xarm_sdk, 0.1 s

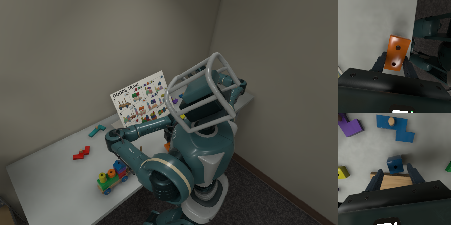R 330 -628 72, 0 0 -100, 10 -100 0, 65. L 217 -110 59, 0 -1 -100, -90 44 0, 44. Base. Camera -111 532 938, 37 -65 -66, -83 -55 8
right.set_servo_cartesian([330.0, -628.2, 72.4, 179.7, 0.0, 5.6])
right.set_gripper_position(503)
left.set_servo_cartesian([216.9, -110.4, 58.8, -179.8, -0.3, -116.0])
left.set_gripper_position(340)
base.move(0.0, 0.0, 0.0)

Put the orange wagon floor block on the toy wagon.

left.set_servo_cartesian([216.8, -106.8, 75.8, -179.8, -0.3, -115.2])
left.set_gripper_position(268)
base.move(-0.2, -0.1, 0.0)
